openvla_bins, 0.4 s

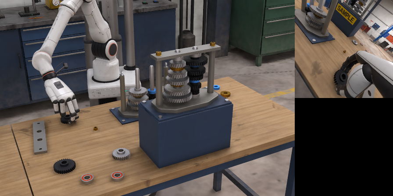R -377 89 1842, 2 90 43, 69 29 -66, 55, tips 22 27 176, 34 103 178, 9 103 177, -14 57 90, -30 56 81. Base. Camera 1676, -2 -90 -43

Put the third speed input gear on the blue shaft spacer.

128 124 125 128 128 128 74 128 130 127 128 127 128 127 126 128 128 129 123 128 129 125 128 128 128
